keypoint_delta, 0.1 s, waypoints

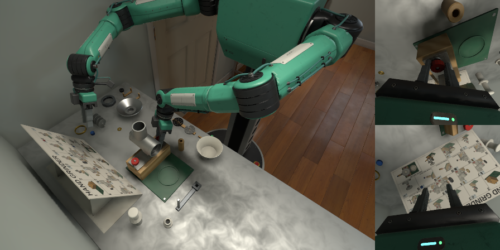R -367 620 519, -8 89 -45, 64 -30 -71, 41. L -111 760 542, -22 94 -25, 34 -17 -93, 31. Base. Camera 864, 1 77 63, 100 -2 0

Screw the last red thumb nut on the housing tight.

R500500500 L499500502475502527529498465 B500500500
